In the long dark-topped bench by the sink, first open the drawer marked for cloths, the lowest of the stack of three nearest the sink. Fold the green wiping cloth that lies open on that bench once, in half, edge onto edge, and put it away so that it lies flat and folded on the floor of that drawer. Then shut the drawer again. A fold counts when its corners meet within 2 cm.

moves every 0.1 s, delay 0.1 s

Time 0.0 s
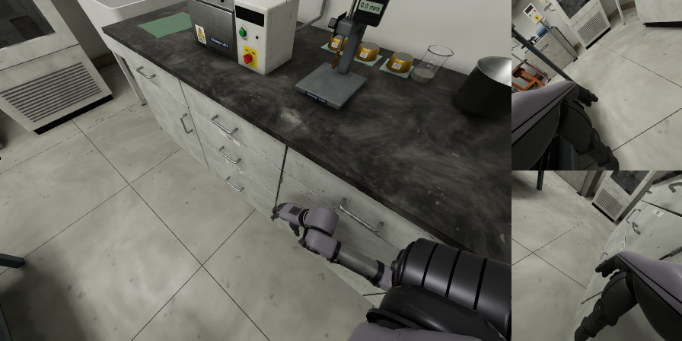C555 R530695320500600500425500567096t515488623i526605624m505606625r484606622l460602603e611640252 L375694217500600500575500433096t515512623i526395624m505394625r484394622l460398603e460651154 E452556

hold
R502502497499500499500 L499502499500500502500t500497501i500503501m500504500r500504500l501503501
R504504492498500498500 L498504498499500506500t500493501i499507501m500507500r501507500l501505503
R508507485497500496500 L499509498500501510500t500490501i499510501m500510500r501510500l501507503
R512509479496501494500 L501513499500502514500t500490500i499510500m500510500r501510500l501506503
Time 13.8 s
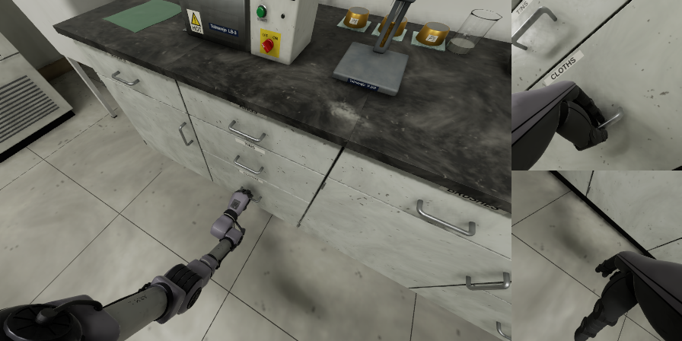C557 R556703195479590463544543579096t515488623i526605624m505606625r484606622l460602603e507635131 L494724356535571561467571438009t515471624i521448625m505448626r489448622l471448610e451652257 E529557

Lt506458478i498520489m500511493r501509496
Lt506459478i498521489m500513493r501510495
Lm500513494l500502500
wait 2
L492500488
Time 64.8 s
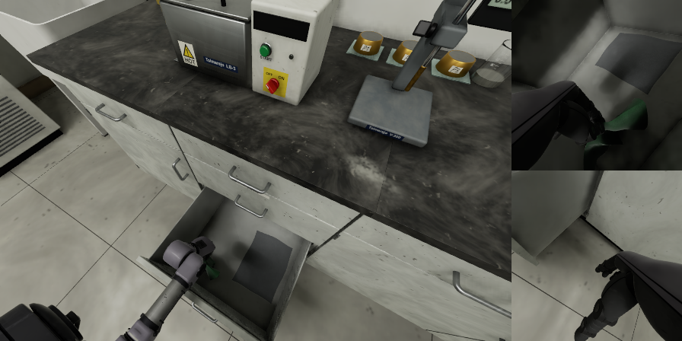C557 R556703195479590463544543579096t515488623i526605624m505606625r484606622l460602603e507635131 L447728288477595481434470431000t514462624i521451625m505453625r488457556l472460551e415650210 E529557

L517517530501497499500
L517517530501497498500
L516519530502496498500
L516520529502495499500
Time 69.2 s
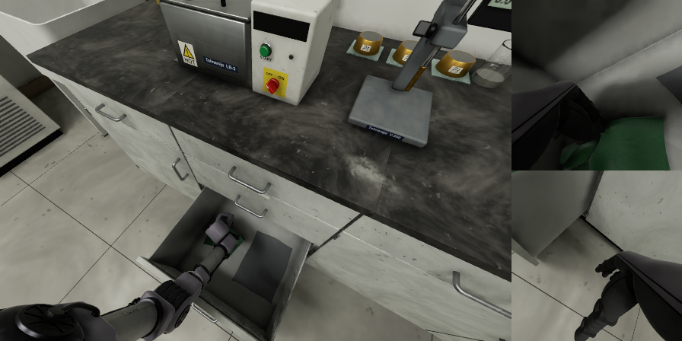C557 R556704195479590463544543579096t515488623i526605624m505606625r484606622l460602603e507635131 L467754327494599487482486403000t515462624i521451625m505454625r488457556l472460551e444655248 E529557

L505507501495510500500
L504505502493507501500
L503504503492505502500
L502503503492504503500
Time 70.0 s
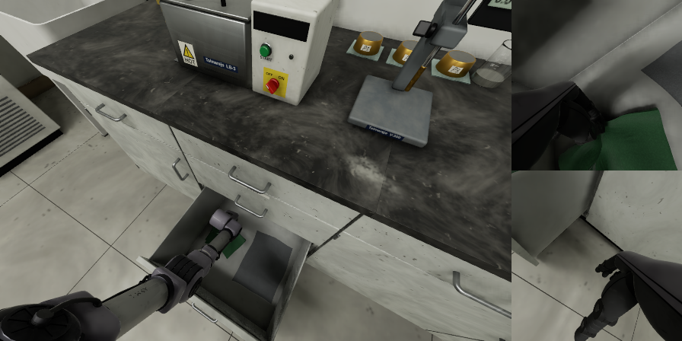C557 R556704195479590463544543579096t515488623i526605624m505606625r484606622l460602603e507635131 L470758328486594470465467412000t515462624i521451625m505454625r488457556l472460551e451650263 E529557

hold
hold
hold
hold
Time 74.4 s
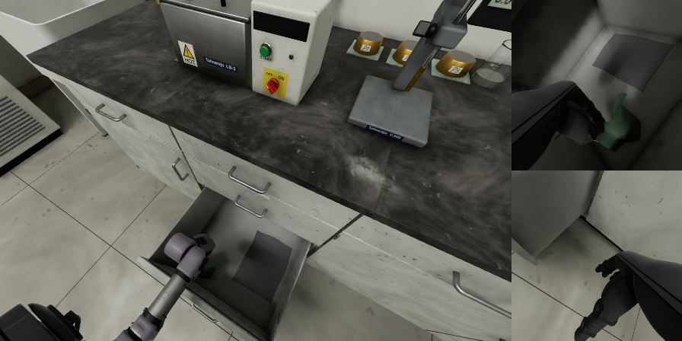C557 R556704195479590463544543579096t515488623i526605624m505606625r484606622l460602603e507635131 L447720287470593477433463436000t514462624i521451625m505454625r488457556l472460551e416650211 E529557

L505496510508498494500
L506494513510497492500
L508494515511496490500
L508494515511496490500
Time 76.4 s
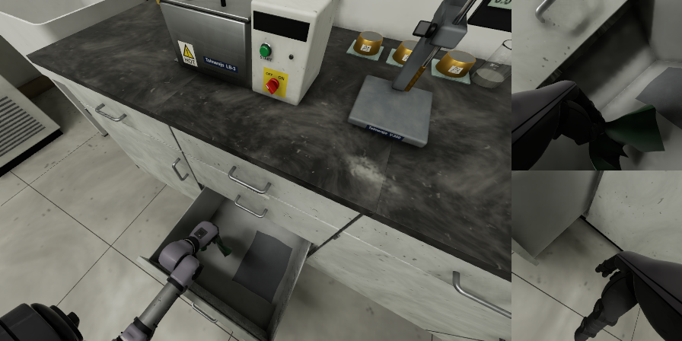C557 R556704195479590463544543579096t515488623i526605624m505606625r484606622l460602603e507635131 L458714307508598519441520421000t514462624i520452625m505455624r488457556l472460551e412648207 E529557

hold
hold
hold
hold
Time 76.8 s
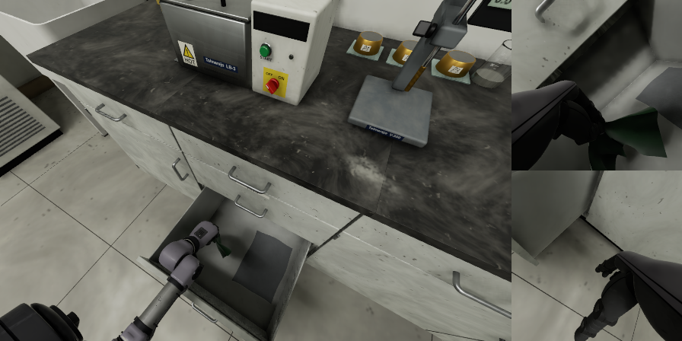C557 R556704195479590463544543579096t515488623i526605624m505606625r484606622l460602603e507635131 L458714307508598519441520421000t514462624i520452625m505455624r488457556l472460551e412648207 E529557

hold
hold
hold
hold
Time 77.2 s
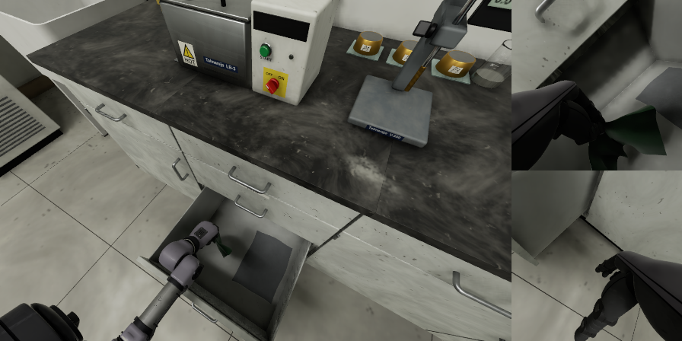C557 R556704195479590463544543579096t515488623i526605624m505606625r484606622l460602603e507635131 L458714307508598519441520421000t514462624i520452625m505455624r488457556l472460551e412648207 E529557

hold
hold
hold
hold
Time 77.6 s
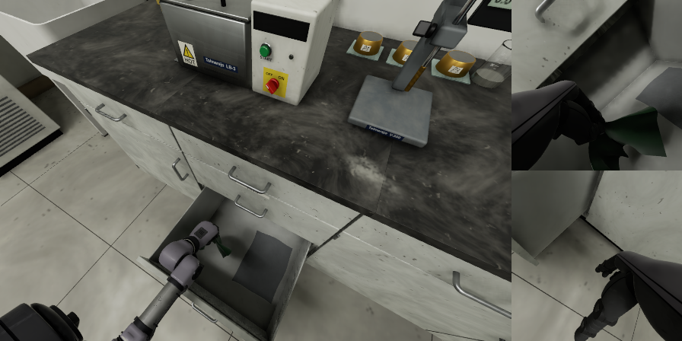C557 R556704195479590463544543579096t515488623i526605624m505606625r484606622l460602603e507635131 L458714307508598519441520421000t514462624i520452625m505455624r488457556l472460551e412648207 E529557

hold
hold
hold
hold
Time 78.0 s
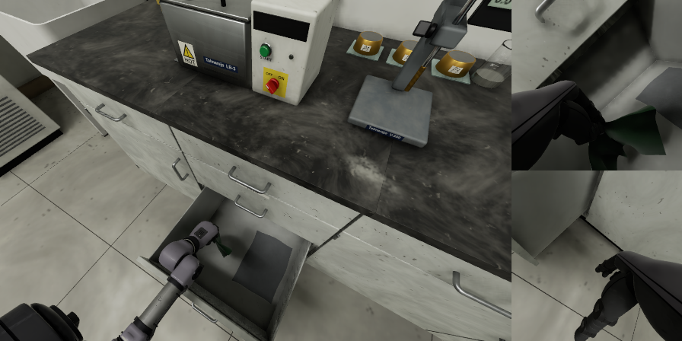C557 R556704195479590463544543579096t515488623i526605624m505606625r484606622l460602603e507635131 L458714307508598519441520421000t514462624i520452625m505455624r488457556l472460551e412648207 E529557

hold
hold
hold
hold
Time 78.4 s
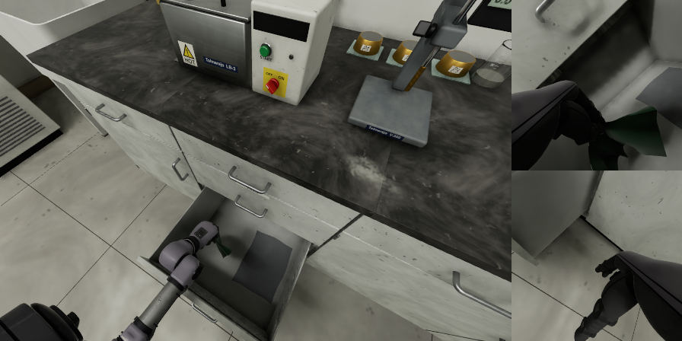C557 R556704195479590463544543579096t515488623i526605624m505606625r484606622l460602603e507635131 L458714307508598519441520421000t514462624i520452625m505455624r488457556l472460551e412648207 E529557

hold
L497502493497501503500
L493504487493502506500
L490505482490502507500
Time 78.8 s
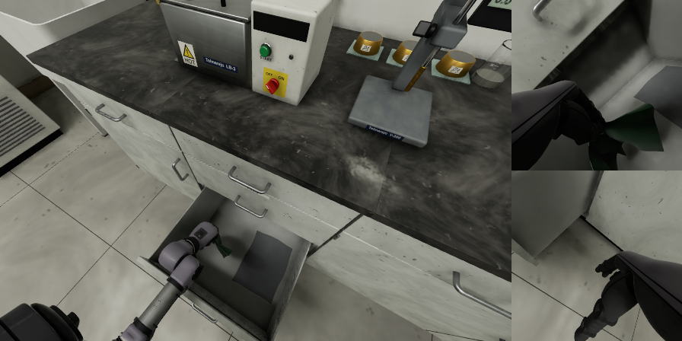C557 R556704195479590463544543579096t515488623i526605624m505606625r484606622l460602603e507635131 L457714305505599516440516421000t514462624i520452625m505454624r488457556l472460551e412648207 E529557

L490505482490502508500
L490505482490502508500
L490505482490502508500
L490505482490503508500
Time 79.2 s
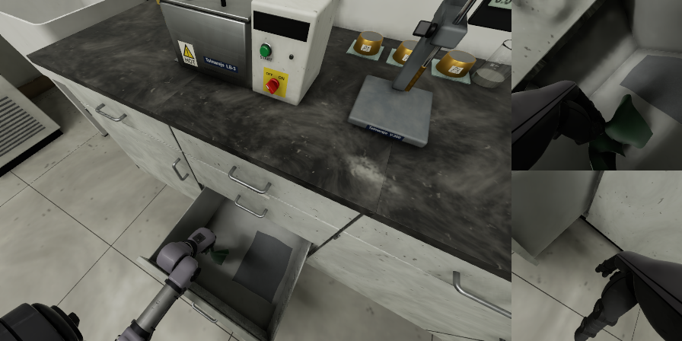C557 R556704195479590463544543579096t515488623i526605624m505606625r484606622l460602603e508635131 L453716298496600503437500422000t514462624i520452625m505454624r488457556l472460551e411647206 E529557

L490506481489503508500
L491506483490502507500
L493505486492501506500
L496502492495501504500
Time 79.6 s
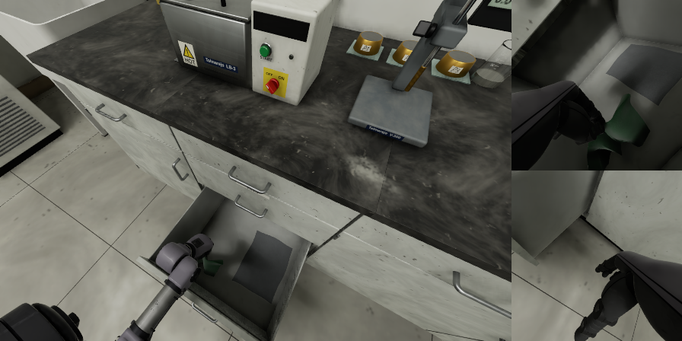C557 R556704195479590463544543579096t515488623i526605624m505606625r484606622l460602603e508635131 L448719289484598488436480426000t514462624i520452625m505454624r488457556l472460551e411647205 E529557

hold
hold
hold
hold
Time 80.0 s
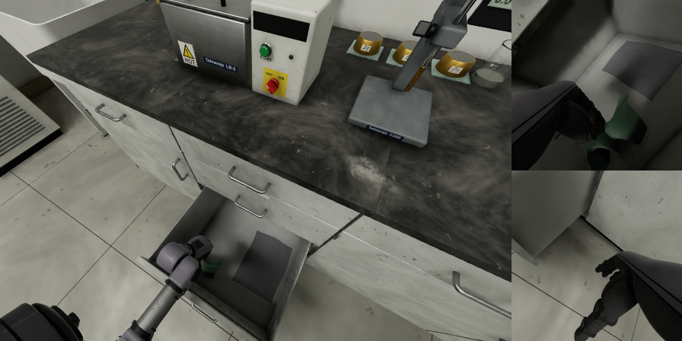C557 R556704195479590463544543579096t515488623i526605624m505606625r484606622l460602603e507635131 L447719287481597485436476427000t514462624i521452625m505454624r488457556l472460551e412647205 E529557

hold
hold
hold
hold
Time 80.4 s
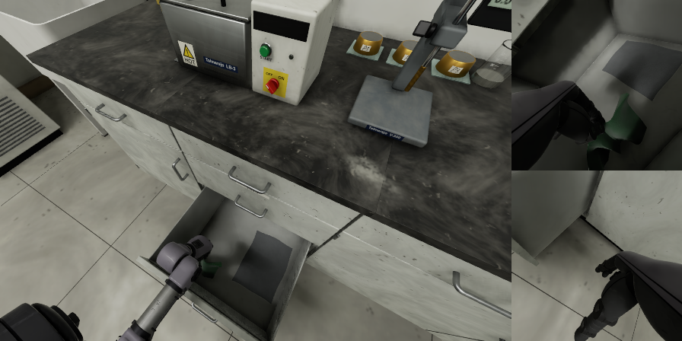C557 R556704195479590463544543579096t515488623i526605624m505606625r484606622l460602603e507635131 L447719287481597485436476427000t514462624i521452625m505454624r488457556l472460551e412647205 E529557

hold
hold
hold
hold
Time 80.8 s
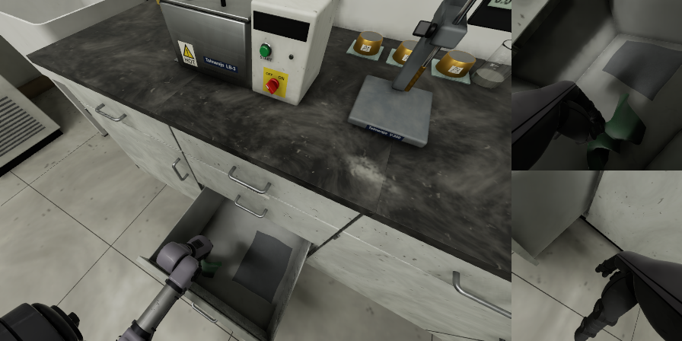C557 R556704195479590463544543579096t515488623i526605624m505606625r484606622l460602603e507635131 L447719287481597485436476427000t514462624i521452625m505454624r488457556l472460551e412647205 E529557

hold
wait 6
L502507504500505500500
L504513508501509499500
L506516512501511498500
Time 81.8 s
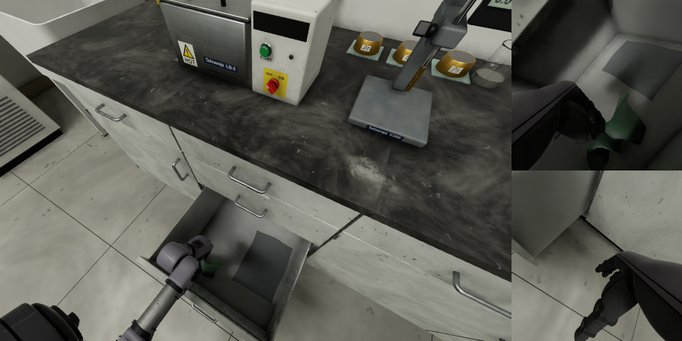C557 R556704195479590463544543579096t515488623i526605624m505606625r484606622l460602603e508635131 L447720288481597486434476429000t514462624i520452625m505454624r488457556l472460551e412647206 E529557

L507517513501511498500
L509521517500507500500
L512524520498502502500
L514525523497498503500
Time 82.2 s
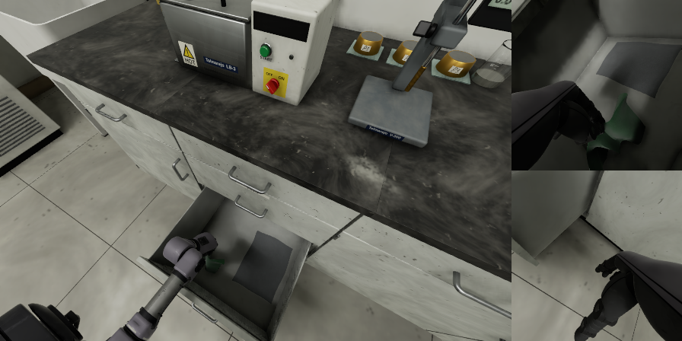C557 R556704195479590463544543579096t515488623i526605624m505606625r484606622l460602603e508635131 L450728293481598489424478438000t514462624i520452625m505454624r488457556l472460551e414650214 E529557

L514525524497496504500
L514525524496495504500
L513524522495495505500
L511522521494494506500
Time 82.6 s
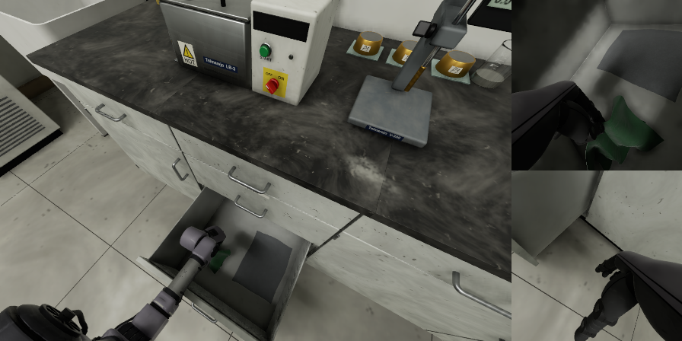C557 R556704195479590463544543579096t515488623i526605624m505606625r484606622l460602603e507635131 L456739303477596483429471436000t514462624i520452625m505454624r488457556l472460551e425655227 E529557

L511520519494494506500
L510519518494494506500
L509518516494494506500
L509517516494493506500
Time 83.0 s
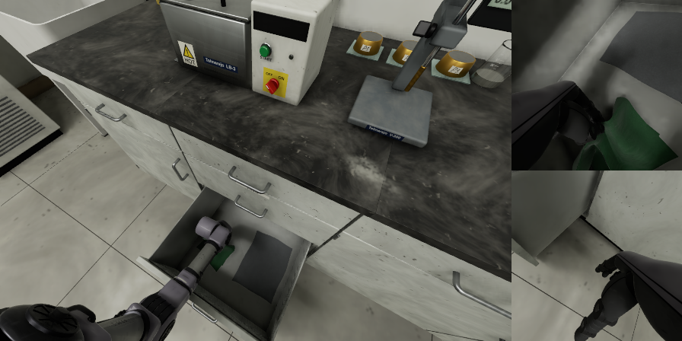C557 R556704195479590463544543579096t515488623i526605624m505606625r484606622l460602603e507635131 L460748311471591472437459434000t514462624i521451625m505454625r488457556l472460551e437656242 E529557

L509517516494494506500
L508516515494494505500
L507513513495495505500
L504508507497497503500
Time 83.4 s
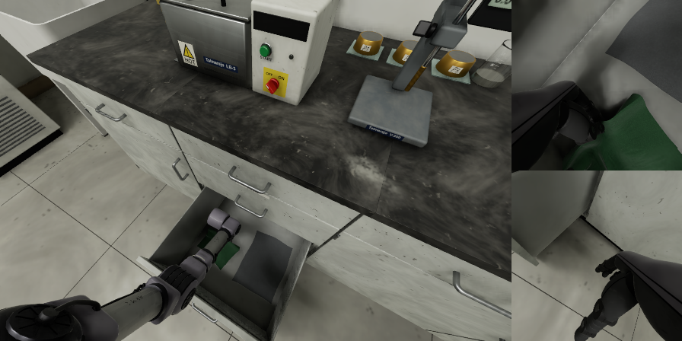C557 R556704195479590463544543579096t515488623i526605624m505606625r484606622l460602603e507635131 L464755317467586461447448433000t514461623i521451625m505454625r488457556l472460551e448652259 E529557

L501503502
hold
hold
hold
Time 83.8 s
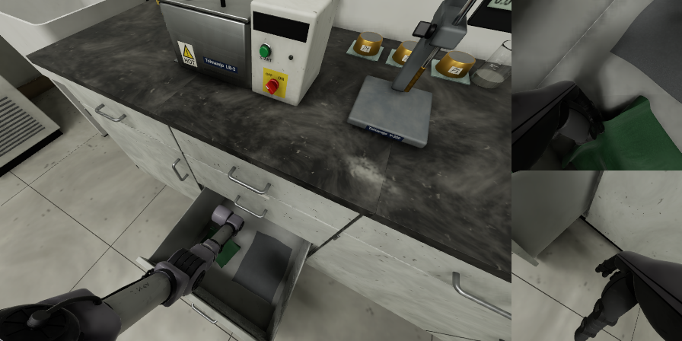C557 R556704195479590463544543579096t515488623i526605624m505606625r484606622l460602603e507635131 L465757319466584457450445433000t514461623i521451625m505454625r488457556l472460551e453649267 E529557

hold
hold
L500500501
hold
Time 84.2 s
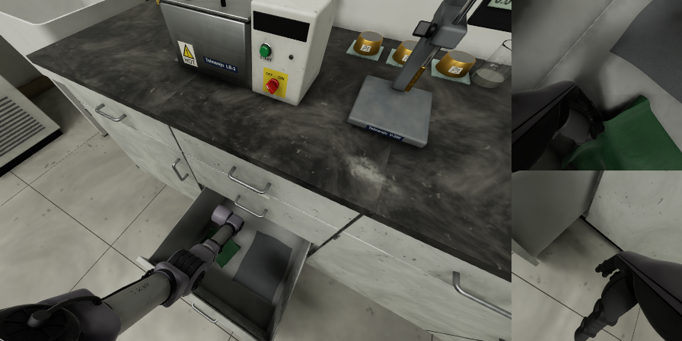C557 R556704195479590463544543579096t515488623i526605624m505606625r484606622l460602603e507635131 L465757319466584458450445433000t514461623i521451625m505454625r488457556l472460551e453649266 E529557

hold
hold
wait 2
L505500500501502499500
L510501501501504498500
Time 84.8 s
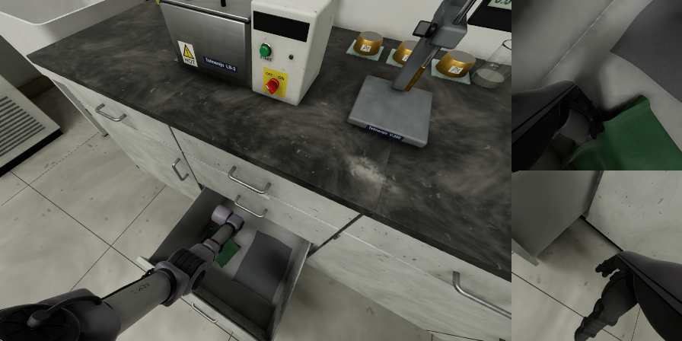C557 R556704195479590463544543579096t515488623i526605624m505606625r484606622l460602603e507635131 L465757319466584458450445433000t514461623i521451625m505454625r488457556l472460551e453649267 E529557

L513502501502505497500
L514502502502505496500
L512502501502505497500
L511501501502505497500
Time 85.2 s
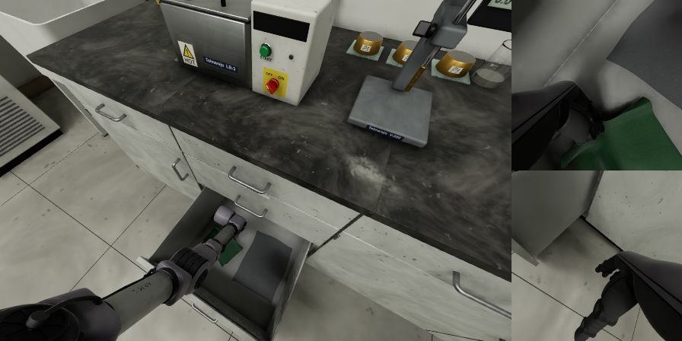C557 R556704195479590463544543579096t515488623i526605624m505606625r484606622l460602603e507635131 L469757320466586462444449435000t514461623i521451625m505454625r488457556l472460551e455648268 E529557

L507501500
hold
hold
hold
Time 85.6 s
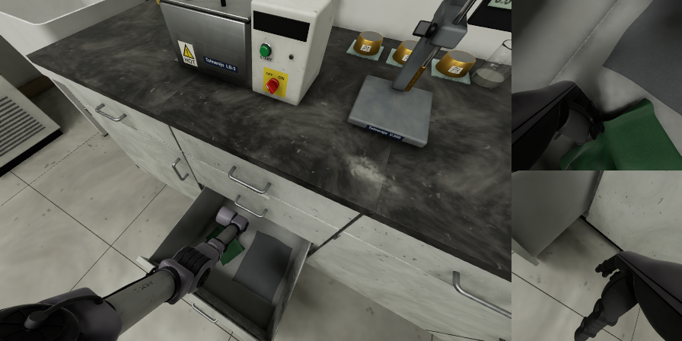C557 R556704195479590463544543579096t515488623i526605624m505606625r484606622l460602603e507635131 L472758320467588465440452436000t514461623i521451625m505454625r488457556l472460551e457647268 E529557

hold
hold
L499500499
hold
hold
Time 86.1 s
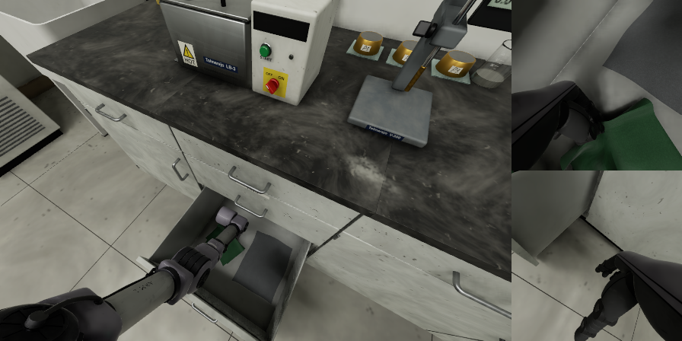C557 R556704195479590463544543579096t515488623i526605624m505606625r484606622l460602603e507635131 L472758320467588465440452436000t514461623i521451625m505454625r488457556l472460551e456647268 E529557

hold
L497500497499499501500
L494500493
L492501491498499501500
L491501490498499502500
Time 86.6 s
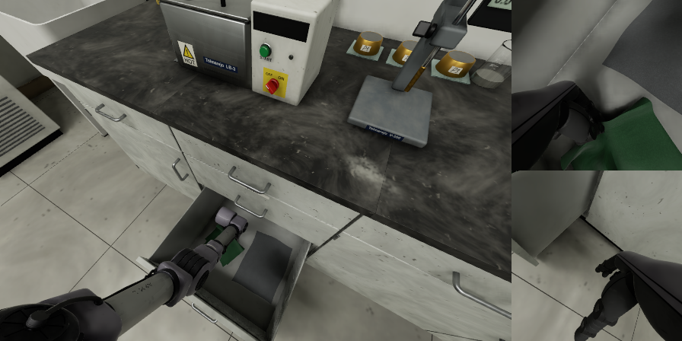C557 R556704195479590463544543579096t515488623i526605624m505606625r484606622l460602603e507635131 L471758319467587464441451436000t514461623i521451625m505454625r488457556l472460551e455649266 E529557

L492501492498498502500
L493500493
hold
L498500498500500501500
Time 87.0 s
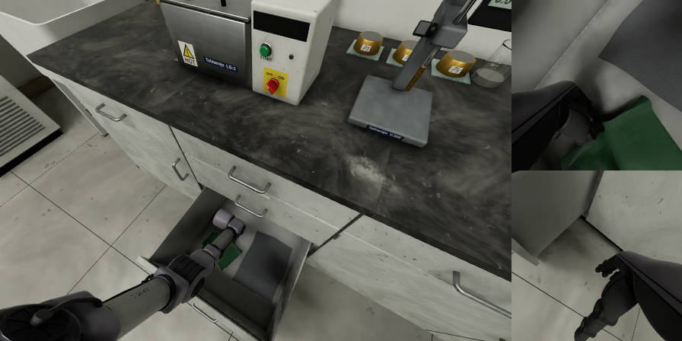C557 R556704195479590463544543579096t515488623i526605624m505606625r484606622l460602603e507635131 L468758315466586461443448436000t514461623i521451625m505454625r488457556l472460551e452650262 E529557

hold
hold
hold
hold
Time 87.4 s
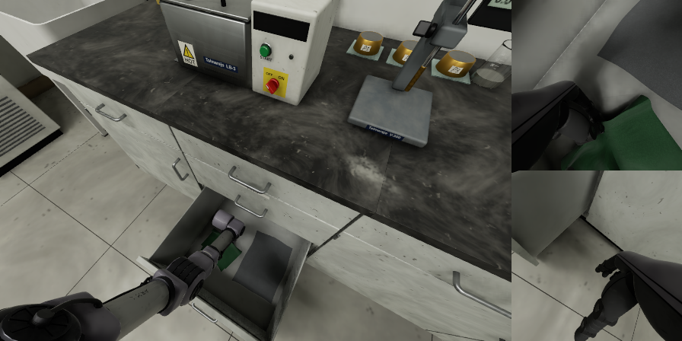C557 R556704195479590463544543579096t515488623i526605624m505606625r484606622l460602603e507635131 L467758315465585461444448436000t514461623i521451625m505454625r488457556l472460551e452651262 E529557

L497491500500498500500
L494481499500496500500
L490476496500495501500
L489476493500495501500
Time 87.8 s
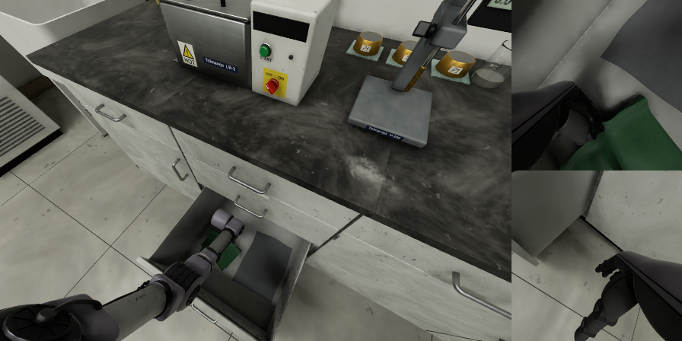C557 R556704195479590463544543579096t515488623i526605624m505606625r484606622l460602603e507635131 L466754315466585460445448434000t514461623i521451625m505454625r488457556l472460551e449652257 E529557

L488477491500495501500
L488478489500496501500
L489480489500497501500
L490483490500498501500
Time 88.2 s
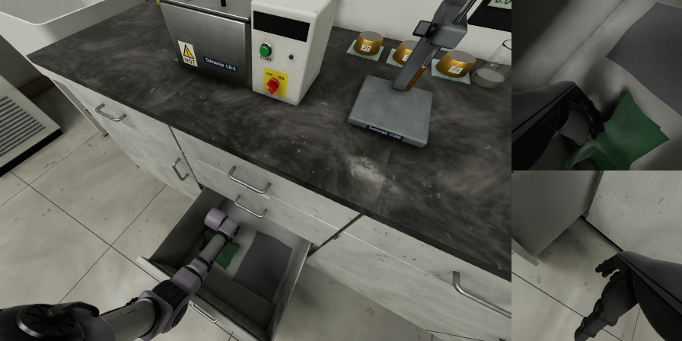C557 R556704195479590463544543579096t515488623i526605624m505606625r484606622l460602603e507635131 L462744312468585459450448430000t514461623i521451625m505454625r488457556l472460551e442655246 E529557

L494490494
L498497498
hold
hold
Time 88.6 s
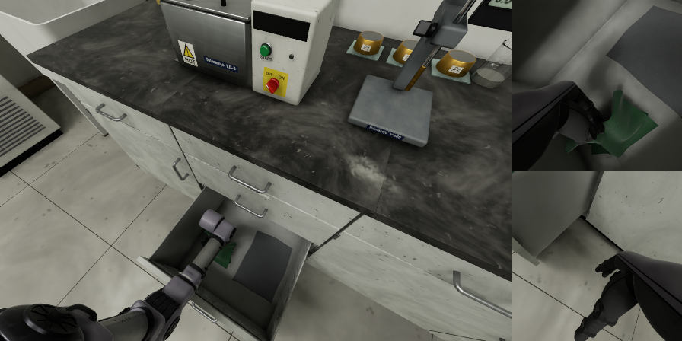C557 R556704195479590463544543579096t515488623i526605624m505606625r484606622l460602603e508635131 L459739309468585459452448429000t514461623i521451625m505454625r488457556l472460551e438656242 E529557

hold
L499500500500499500500
hold
L500500500
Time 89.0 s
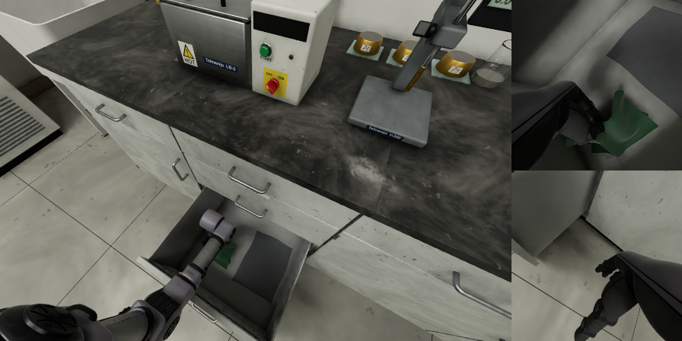C557 R556704195479590463544543579096t515488623i526605624m505606625r484606622l460602603e507635131 L459739309468585458452448429000t514461623i521451625m505454625r488457556l472460551e438656242 E529557

hold
hold
L503507505499501501500
L506515510499502501500
L508518514499502501500
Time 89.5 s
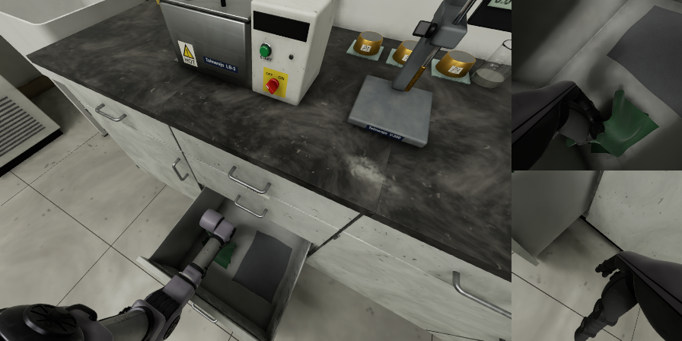C557 R556704195479590463544543579096t515488623i526605624m505606625r484606622l460602603e508635131 L459740309468585458453447430000t514461623i521451625m505454625r488457556l472460551e439656243 E529557

L507517513499502501500
L506518511
L505519509499501500500
L504518508499501500500
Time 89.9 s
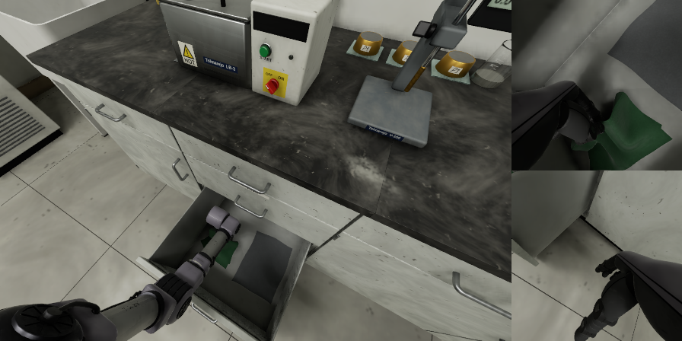C557 R556704195479590463544543579096t515488623i526605624m505606625r484606622l460602603e507635131 L462748315466584457451445432000t514461623i521451625m505454625r488457556l472460551e445654253 E529557

L504517508499500501500
L504517508
L504515506
L502509503500500500500
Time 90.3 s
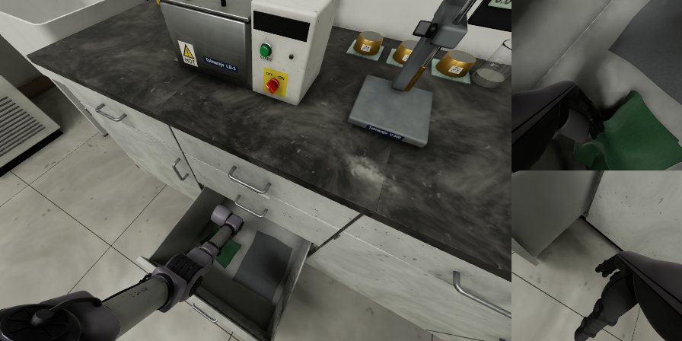C557 R556704195479590463544543579096t515488623i526605624m505606625r484606622l460602603e507635131 L464756318465583456452444433000t514461623i521451625m505454625r488457556l472460551e452649265 E529557

hold
L499501499
hold
hold
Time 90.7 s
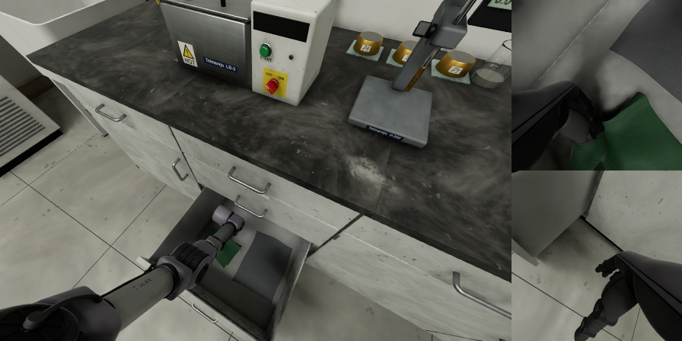C557 R556704195479590463544543579096t515488623i526605624m505606625r484606622l460602603e507635131 L464758319465583456452444433000t514461623i521451625m505454625r488457556l472460551e455647270 E529557

hold
hold
hold
L499499499
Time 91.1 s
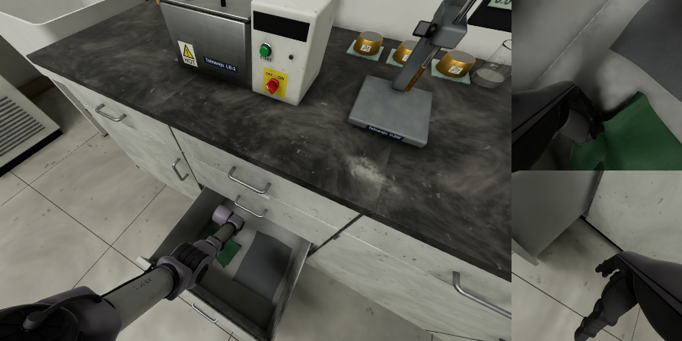C557 R556704195479590463544543579096t515488623i526605624m505606625r484606622l460602603e507635131 L464758319465583456452444433000t514461623i521451625m505454625r488457556l472460551e455647270 E529557

L498492497501500499500
L497485494502501499500
L495480490502501498500
L493476486502501498500
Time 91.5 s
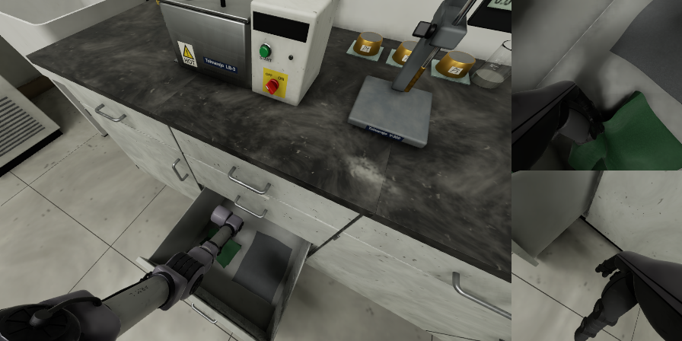C557 R556704195479590463544543579096t515488623i526605624m505606625r484606622l460602603e507635131 L464755318465584458451445432000t514461623i521451625m505454625r488457556l472460551e450651262 E529557

L491473484503501498500
L489473481503500498500
L489476480502500498500
L493480486502500498500
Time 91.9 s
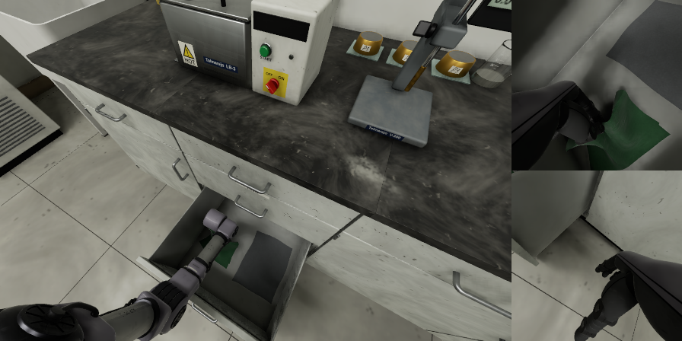C557 R556704195479590463544543579096t515488623i526605624m505606625r484606622l460602603e508635131 L461746313467586461448449431000t514461623i521451625m505454625r488457556l472460551e440656245 E529557

L499486495503500498500
L506494507503500497500
L512501516503500497500
L514504520503500497500
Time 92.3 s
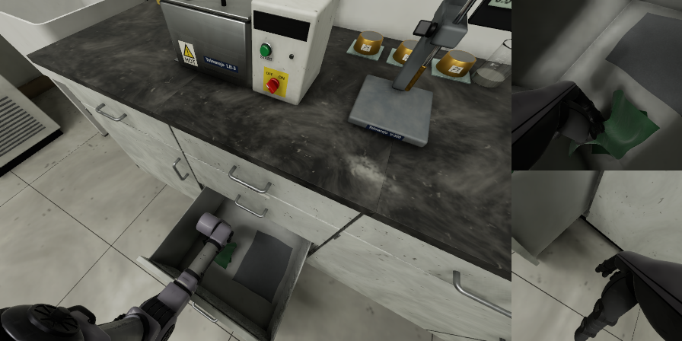C557 R556704195479590463544543579096t515488623i526605624m505606625r484606622l460602603e508635131 L460739309471589465447455429000t514461623i521451625m505454625r488457556l472460551e436656238 E529557

L513505518502500497500
L507503510
hold
L499500499501500500500
